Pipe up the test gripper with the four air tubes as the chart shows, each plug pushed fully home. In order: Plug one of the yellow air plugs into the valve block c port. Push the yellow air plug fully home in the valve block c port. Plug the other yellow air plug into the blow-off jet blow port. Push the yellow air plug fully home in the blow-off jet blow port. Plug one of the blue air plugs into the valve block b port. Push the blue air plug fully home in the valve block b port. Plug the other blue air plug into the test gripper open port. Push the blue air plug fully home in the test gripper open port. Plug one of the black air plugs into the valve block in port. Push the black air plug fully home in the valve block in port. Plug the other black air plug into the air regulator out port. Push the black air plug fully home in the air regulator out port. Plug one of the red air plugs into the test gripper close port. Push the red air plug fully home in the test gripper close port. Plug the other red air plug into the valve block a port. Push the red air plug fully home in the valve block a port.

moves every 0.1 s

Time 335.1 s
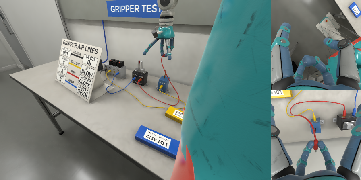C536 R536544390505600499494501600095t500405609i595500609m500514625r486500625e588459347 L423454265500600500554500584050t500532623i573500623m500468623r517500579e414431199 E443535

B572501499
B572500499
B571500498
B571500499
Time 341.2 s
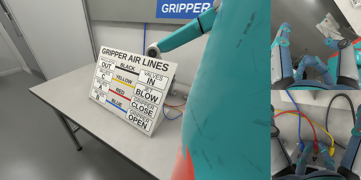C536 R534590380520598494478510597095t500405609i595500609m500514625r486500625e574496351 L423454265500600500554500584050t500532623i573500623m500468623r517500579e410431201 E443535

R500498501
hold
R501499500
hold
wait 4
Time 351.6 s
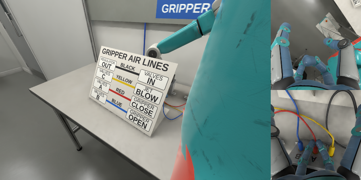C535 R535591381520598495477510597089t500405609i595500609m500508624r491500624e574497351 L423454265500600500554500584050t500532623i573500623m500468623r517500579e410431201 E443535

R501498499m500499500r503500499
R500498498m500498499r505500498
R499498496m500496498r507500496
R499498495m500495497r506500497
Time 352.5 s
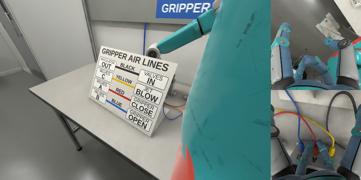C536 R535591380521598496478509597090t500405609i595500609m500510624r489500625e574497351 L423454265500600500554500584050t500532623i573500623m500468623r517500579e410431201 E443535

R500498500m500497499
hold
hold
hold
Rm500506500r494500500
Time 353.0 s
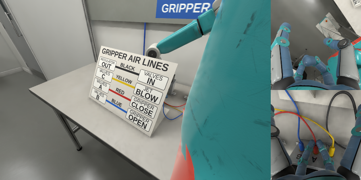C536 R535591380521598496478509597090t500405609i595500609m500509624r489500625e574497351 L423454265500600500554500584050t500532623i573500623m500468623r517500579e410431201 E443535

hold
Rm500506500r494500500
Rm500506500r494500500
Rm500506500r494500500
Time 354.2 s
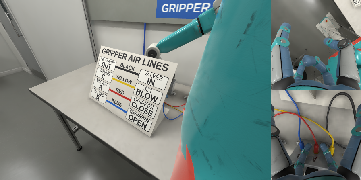C536 R534590379521598496478509597104t500405609i595500609m500523623r477500623e574496351 L423454265500600500554500584050t500532623i573500623m500468623r517500579e410431201 E443535

R499483496
R499478498499501501500
R499475500498502501500
R501474502497503502500e504481503
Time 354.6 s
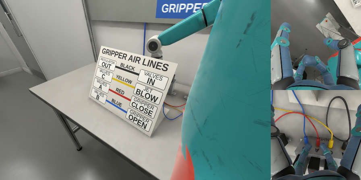C536 R534581379519598493479511597104t500405609i595500609m500523623r477500623e577491352 L423454265500600500554500584050t500532623i573500623m500468623r517500579e410431201 E443535

R501473504497504502500
R502472506497505502500
R503473508499506503500
R505473510501508503500
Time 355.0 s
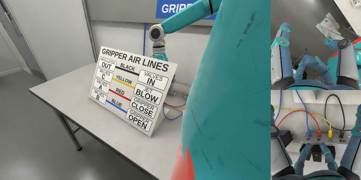C536 R534570382514598489487513598104t500405609i595500609m500523623r477500623e579483353 L423454265500600500554500584050t500532623i573500623m500468623r517500579e410431201 E443535

R506473511502510503500
R507474512502510503500
R506475511502511502500
R505476509503513502500
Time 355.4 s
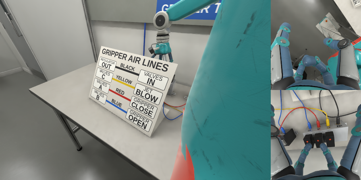C536 R536559387509599490503509600104t500405609i595500609m500523623r477500623e582474352 L423454265500600500554500584050t500532623i573500623m500468623r517500579e410431201 E443535

R503478505503518502500
R502478504504523501500
R501479503504525500500
R502481502504525500500
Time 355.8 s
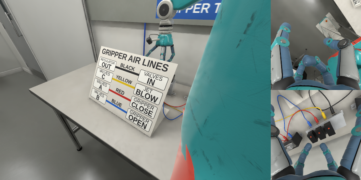C536 R537551389505600494536504593104t500405609i595500609m500523623r477500623e584466351 L423454265500600500554500584050t500532623i573500623m500468623r517500579e410431201 E443535

R502483502504525500500
R501484501504525500500
R499486499503526499500
R498488497502526499500
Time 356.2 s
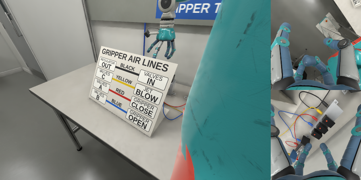C536 R537545389505600497569499573104t500405609i595500609m500523623r477500623e585460349 L423454265500600500554500584050t500532623i573500623m500468623r517500579e410431201 E443535

R497490497501526498500
R496491495501526498500
R494493494501523498500
R495494494501519499500
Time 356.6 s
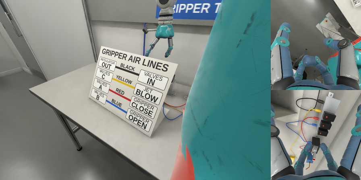C536 R535542387506600497590496544104t500405609i595500609m500523623r477500623e585459349 L423454265500600500554500584050t500532623i573500623m500468623r517500579e410431201 E443535

R496496494500515499500
R498496496500511499500
hold
R500498499
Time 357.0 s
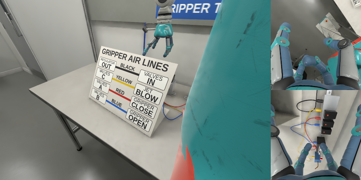C536 R534541386507600496595495532104t500405609i595500609m500523623r477500623e585459349 L423454265500600500554500584050t500532623i573500623m500468623r517500579e410431201 E443535

R501498499500500500500
hold
Rt500510507i479500511m500520502r480500502 Lt500509500i481500503m500491500r491500517
R500493499t500526514i473500514m500545500r455500500 Lt500517500i476500500m500483500r456500541
R499486499t500520513i481500512m500543500r457500500 Lt500524500i488500499m500475500r427500541
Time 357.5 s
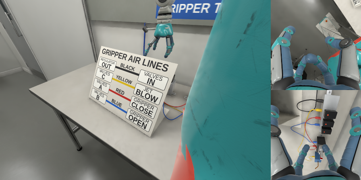C536 R534540386507600496595495532110t500415616i580500618m500540626r460500626e585458349 L423454265500600500554500584064t500539623i559500625m500462624r509500597e410431201 E443535

R499480498m500533497r467500497 Lt500525500i507500498m500472500r427500527
R499477498 Lt500524500i520500499m500474499r441500507
R499476498 Lm500482499
R499476498
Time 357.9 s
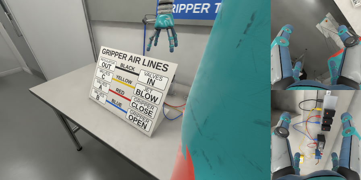C536 R533532385507600496595495532126t500427623i573500623m500572623r428500623e585453348 L423454265500600500554500584125t500569624i571500624m500431624r432500625e410431201 E443535

R499476498 Lt500505500
R499476498 Lt500503499
R500476498 Lt500501500
R501477497
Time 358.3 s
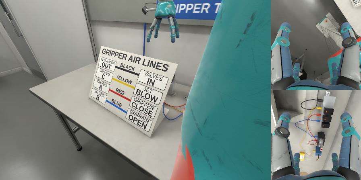C536 R532522385507600496595495532126t500427623i573500623m500572623r427500623e585447346 L423454265500600500554500584126t500573623i573500623m500427623r428500624e410431201 E443535

R501481497
R501487498
R501492499
hold
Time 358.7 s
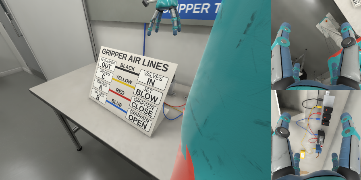C536 R533517384507600496595495532126t500427623i573500623m500572623r427500623e585443344 L423454265500600500554500584126t500573623i573500623m500427623r428500624e410431201 E443535

hold
hold
hold
hold
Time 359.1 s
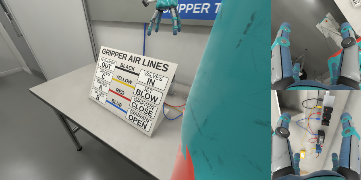C536 R533516384507600496595495532126t500427623i573500623m500572623r427500623e585443344 L423454265500600500554500584126t500573623i573500623m500427623r428500624e410431201 E443535

hold
hold
hold
hold
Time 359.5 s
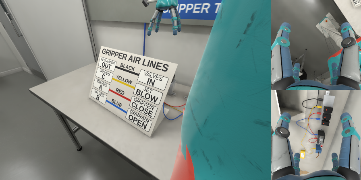C536 R533517384507600496595495532126t500427623i573500623m500572623r427500623e585443344 L423454265500600500554500584126t500573623i573500623m500427623r428500624e410431201 E443535

done
